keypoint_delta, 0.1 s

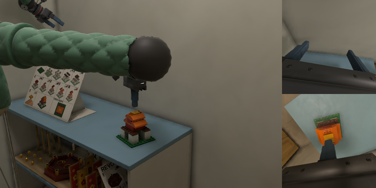R -31 476 1264, -1 100 0, -57 0 82, 0. L -498 203 1883, 65 64 42, 65 -18 -74, 110. Base. Camera 643, 0 32 95, 100 1 0

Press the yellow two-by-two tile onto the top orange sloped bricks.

R501517500500499500500499500 L500500500
